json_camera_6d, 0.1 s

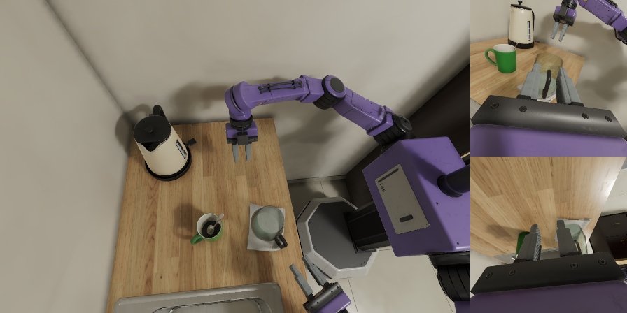R 23 1 762, 3 79 61, 100 -8 5, 30. L 170 283 589, -51 -72 47, 86 -45 23, 30. Camera 1724, 0 -46 -89
{"right": {"position": [0.023, 0.001, 0.762], "rotation": [-0.087, -0.604, 0.792, 0.996, -0.081, 0.048], "gripper": 0.030}, "left": {"position": [0.170, 0.283, 0.589], "rotation": [-0.042, -0.522, -0.852, 0.862, -0.450, 0.234], "gripper": 0.030}}

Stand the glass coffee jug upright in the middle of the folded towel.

{"done": true}
